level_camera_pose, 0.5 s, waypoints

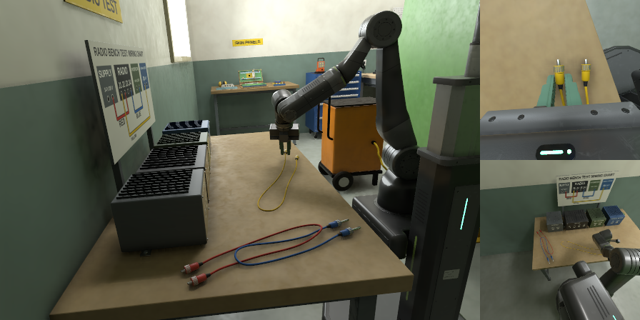R 162 376 1148, 7 94 33, 97 1 -23, 15. Base. Camera 414, -2 33 94, 100 6 0
R541594537507594533597501477015 B500500500

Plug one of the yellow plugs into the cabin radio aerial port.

R533581537498594534600500505000 B501500500
